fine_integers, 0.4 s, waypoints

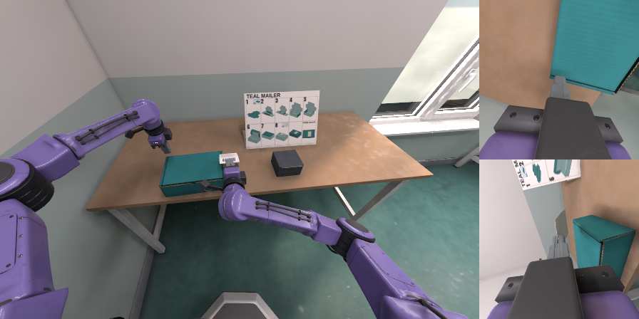R 554 44 175, 97 15 -21, -20 -3 -98, 0. L 651 323 151, 19 3 -98, -97 -16 -19, 0. Base. Head 1 45. Camera 132 1 613, 71 1 -70, 1 -100 0
55417,4420,17510,-14378,12355,-10049,35,65104,32262,15096,-22817,19316,-1854,0,0,0,0,115,7809

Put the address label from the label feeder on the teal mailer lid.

56953,20219,15516,-14435,12280,-9978,39,65101,32256,15108,-22823,19320,-1858,0,-3,0,5,119,7799
